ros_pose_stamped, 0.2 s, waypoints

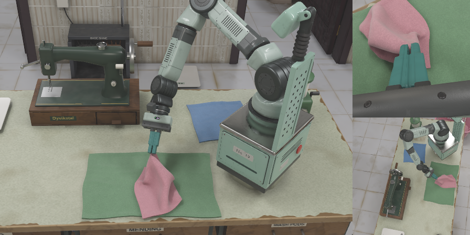R 269 257 900, -37 65 -66, 87 49 0, 3. Camera -509 1120 1951, 49 -62 -61, -76 -65 5
pose: {position: {x: 0.2692, y: 0.2565, z: 0.9003}, orientation: {x: -0.459, y: -0.787, z: -0.208, w: 0.356}}
gripper: {position: 0.0030}

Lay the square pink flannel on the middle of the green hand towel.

pose: {position: {x: 0.2865, y: 0.2386, z: 0.8744}, orientation: {x: -0.485, y: -0.774, z: -0.215, w: 0.347}}
gripper: {position: 0.0000}
